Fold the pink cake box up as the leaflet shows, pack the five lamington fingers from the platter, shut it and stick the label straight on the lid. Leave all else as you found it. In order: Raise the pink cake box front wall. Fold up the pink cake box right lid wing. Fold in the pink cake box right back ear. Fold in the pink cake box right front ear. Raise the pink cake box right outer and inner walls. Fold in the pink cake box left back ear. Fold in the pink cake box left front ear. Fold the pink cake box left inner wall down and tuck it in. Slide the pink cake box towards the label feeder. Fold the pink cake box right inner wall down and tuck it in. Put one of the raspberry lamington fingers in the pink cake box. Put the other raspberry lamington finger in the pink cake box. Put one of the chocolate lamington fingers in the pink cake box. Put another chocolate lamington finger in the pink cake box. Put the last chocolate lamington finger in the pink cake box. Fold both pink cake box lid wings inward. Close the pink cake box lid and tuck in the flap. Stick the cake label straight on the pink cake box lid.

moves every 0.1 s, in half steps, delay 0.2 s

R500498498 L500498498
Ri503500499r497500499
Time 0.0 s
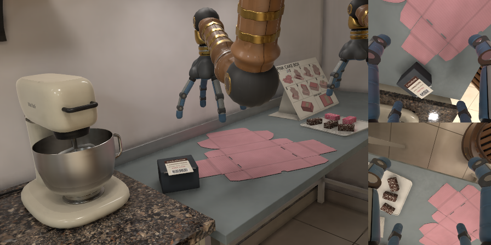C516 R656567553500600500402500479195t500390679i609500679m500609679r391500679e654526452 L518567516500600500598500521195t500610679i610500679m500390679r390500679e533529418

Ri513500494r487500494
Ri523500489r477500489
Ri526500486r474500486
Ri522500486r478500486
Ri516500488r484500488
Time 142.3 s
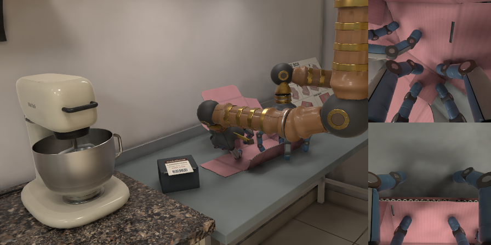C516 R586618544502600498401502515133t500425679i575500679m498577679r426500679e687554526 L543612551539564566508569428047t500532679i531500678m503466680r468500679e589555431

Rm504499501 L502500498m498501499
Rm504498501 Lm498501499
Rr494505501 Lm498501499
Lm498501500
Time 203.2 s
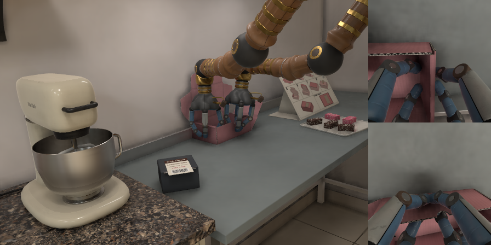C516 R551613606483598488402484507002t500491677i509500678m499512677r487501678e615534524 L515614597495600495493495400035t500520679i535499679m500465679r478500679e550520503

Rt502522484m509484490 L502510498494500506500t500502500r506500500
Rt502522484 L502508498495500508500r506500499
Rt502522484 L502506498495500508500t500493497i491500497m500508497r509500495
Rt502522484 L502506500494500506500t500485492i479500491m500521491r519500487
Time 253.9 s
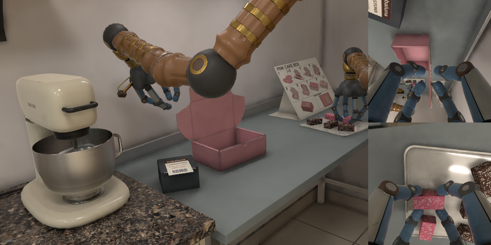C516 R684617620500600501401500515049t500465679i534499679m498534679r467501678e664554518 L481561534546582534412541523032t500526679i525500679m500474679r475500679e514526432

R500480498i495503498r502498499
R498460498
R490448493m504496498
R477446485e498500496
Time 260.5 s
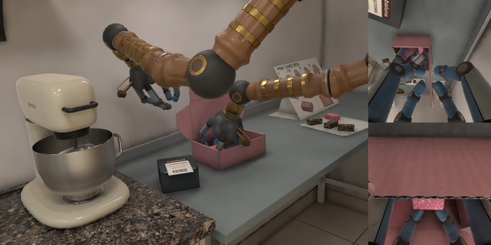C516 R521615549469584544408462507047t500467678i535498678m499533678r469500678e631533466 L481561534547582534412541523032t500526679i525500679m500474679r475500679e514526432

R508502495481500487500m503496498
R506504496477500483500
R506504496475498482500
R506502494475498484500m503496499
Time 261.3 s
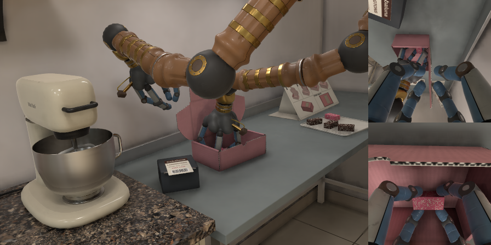C516 R523617547485597521403482514047t500467678i534499678m498534678r468500678e616525470 L481561534546582534412541523032t500526679i525500679m500474679r475500679e514526432

Rt500497500i503500500m500502500r498499500
Rt500497500i503500500m501503500r497499500
Rt500497500i503500500r497499500
hold
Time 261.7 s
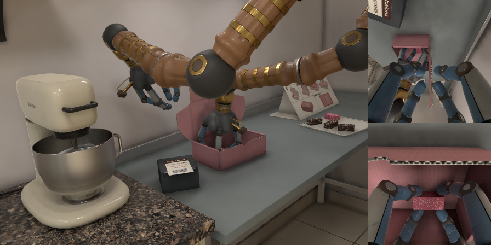C516 R523617547486597520403483514051t500465678i536498678m498535678r467501678e614524471 L481561534546582534412541523032t500526679i525500679m500474679r475500679e514526432

Rt500499500m500501500r499500500
Rt500501500
Rt500501500
Ri501501500
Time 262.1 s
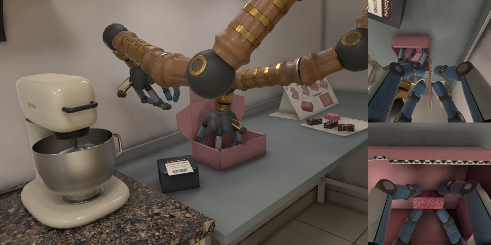C516 R523617547486597520403483514055t500462678i538498678m499537678r464500678e614524471 L481561534547582534412541523032t500526679i525500679m500474679r475500679e514526432

hold
R504498500502500500500i500501500m500499500
R502494502510500505500i499500500
R498490504519500513500t500500501i499501501m502500501r498500501
R498492506521500517500i497501499m502498499r502500499
R498494506521500517500t500502499i495501498m501495498r505500498
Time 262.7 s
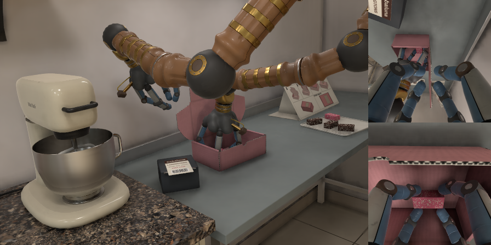C516 R523616547484596523403481514054t500463678i538499678m498537678r464500678e616525470 L481561534547582534412541523032t500526679i525500679m500474679r475500679e514526432

R498496506521498517500t500503499r506500498
R498496506519498515500i495500499m500495499
R500498504511500509500m501496499
Ri496501499
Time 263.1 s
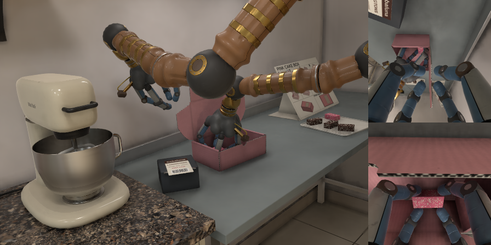C516 R521615549473589538406468509052t500463678i536499678m499535677r466501677e627531467 L481560534547582534412541523032t500526679i525500679m500474679r475500679e514526432

R502498498502500500500t500502499r503499499
Rm502497499
hold
Ri496502498r503498499
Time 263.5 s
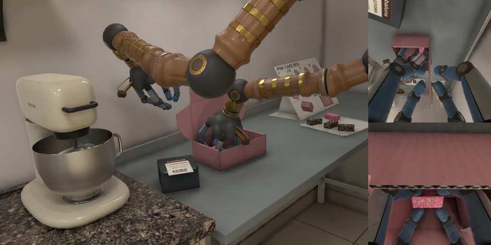C516 R521615550470586542407464508051t500464678i536499678m499535678r467501677e630533467 L481561534547582534412541523032t500526679i525500679m500474679r475500679e514526432

hold
R504498502
Ri496502499m502497499
R504498500
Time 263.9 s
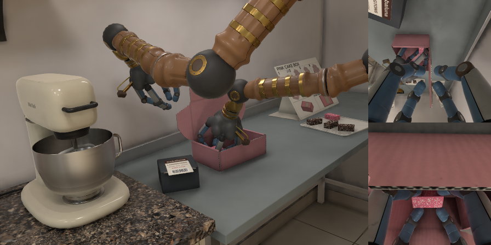C516 R521615549470586542407464507051t500464678i536499678m499535678r467500677e630533467 L481561534546582534412541523032t500526679i525500679m500474679r475500679e514526432

hold
R504498500
hold
R504498500t500501500i498501499m501498500r501499500
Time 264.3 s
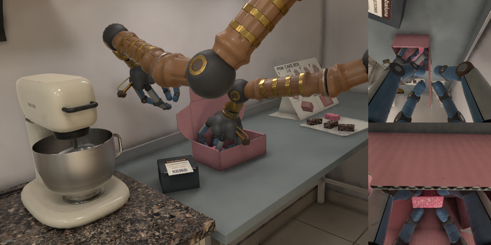C516 R521615550470586542407464507051t500464678i536499678m499535678r467500677e630533467 L481561534547582534412541523032t500526679i525500679m500474679r475500679e514526432

R504496498t500501500i499500500m500499500r501500500e490494495
R506494498t500499500i501500500m500501500r499500500
Rt500498500i502500500m500502500r498500500
R506498498t500497500i503500500m500503500r497500500
R504498498t500497500i503501500m500503500r497500500
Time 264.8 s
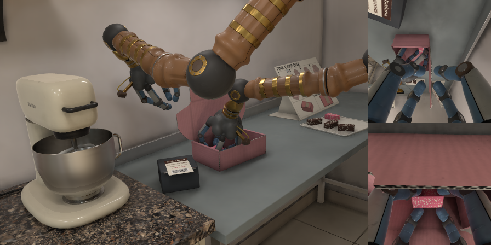C516 R521614549470586542407464507052t500464678i536498678m499535678r466501678e630532465 L481561534547582534412541523032t500526679i525500679m500474679r475500679e514526432

Rt500497500i504501500m500504500r495500500
Rt500497500i504501500m501505500r494499500
Rm501504501r495499501
Rt500498501m501503501r496499501
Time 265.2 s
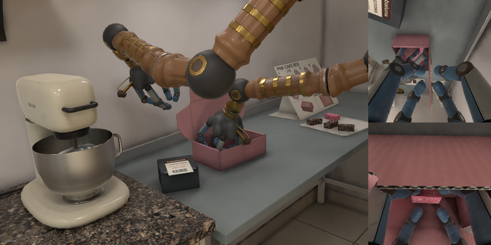C516 R522614549470586542407464507059t500460678i540499678m499538678r463501678e630532465 L481561534546582534412541523032t500526679i525500679m500474679r475500679e514526432

Rr498500501
R504488500498500498500
R506470496494500496500
R507452492490500493500t500502499i499501500m500498499r502500499
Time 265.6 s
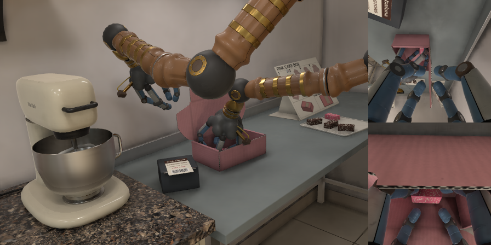C516 R522614549470586542407464507065t500457679i542499678m500542679r458500679e630532465 L481561534547582534412541523032t500526679i525500679m500474679r475500679e514526432

R513440487483500489500t500505498i495501498m500494498r506500498
R521432491479500485500t500502500i500501500m500499500r501500500
R532428498477500481500t500503499i496500499m500496499r504500499e443454490
R544438505477504483500t500498501i501500501m500502501r498500501
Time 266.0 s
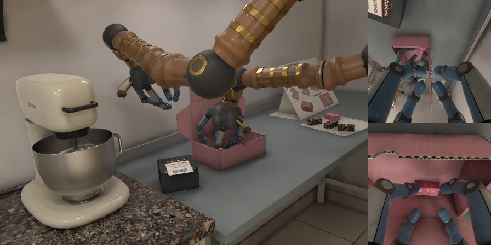C516 R523605547474590535405469510062t500459678i541500678m500541678r459500678e627529463 L481561534547582534412541523032t500526679i525500679m500474679r475500679e514526432

R559454514479512487500m500502501
R570470524486520493500
R578482531492526497500e494490494
R583490537494530498500
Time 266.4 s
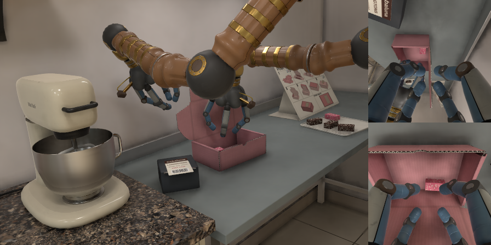C516 R533593547485597521403482517061t500460679i540500678m500540678r460500678e619522460 L481561534547582534412541523032t500526679i525500679m500474679r475500679e514526432

R587494545494532500500
R589498550496532500500
R590498552496530498500e489498509
R588496553496530498500
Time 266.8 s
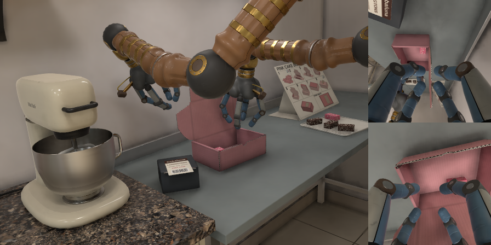C516 R550590555490598518409483538063t500459679i541500678m500541679r459500678e620521459 L481560534547582534412541523032t500526679i525500679m500474679r475500679e514526432

R585496549496530500500
R583498549496528500500
R583498551496528500500
R581498551496528500500
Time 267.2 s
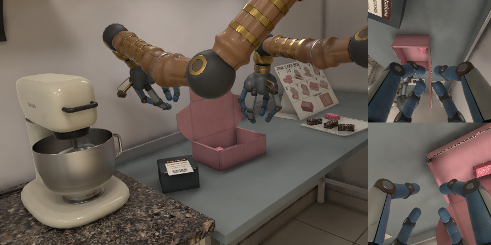C516 R569590567493598516421484559063t500459679i541500678m500541679r459500678e618521460 L481561534547582534412541523032t500526679i525500679m500474679r475500679e514526432

R582498553496528500500
R582502553496526498500i501500500e473502542
R580504553496526500500
R578504553496528500500
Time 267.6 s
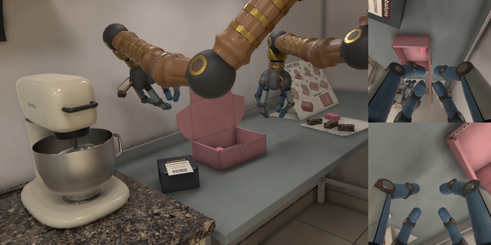C516 R587589578495599514435486575063t500459679i541500678m500541679r459500678e615523467 L481561534546582534412541523032t500526679i525500679m500474679r475500679e514526432

R580502557496528500500
R580502557496526500500t500499500m500501500r499500500
R578502555498526500500
R578504555498526500500
